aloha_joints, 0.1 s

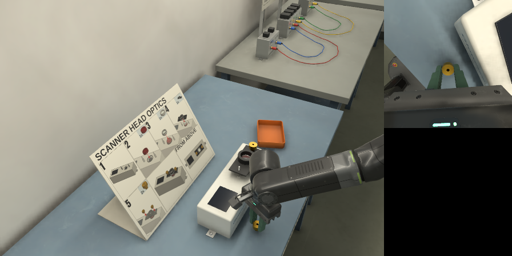R joints -32 36 79 0 65 -40, 534 219 829, 0 -1 -100, 95 -31 0, 24. Torso joints 291. Base. Camera 287 805 1666, 50 -61 -62, -79 -62 -3
[-0.559, 0.626, 1.376, -0.005, 1.143, -0.691, 0.22, 0.291, 0.000, 0.000, 0.000]

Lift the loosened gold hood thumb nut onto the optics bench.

[-0.560, 0.626, 1.377, -0.004, 1.142, -0.692, 0.36, 0.291, 0.000, 0.000, 0.000]
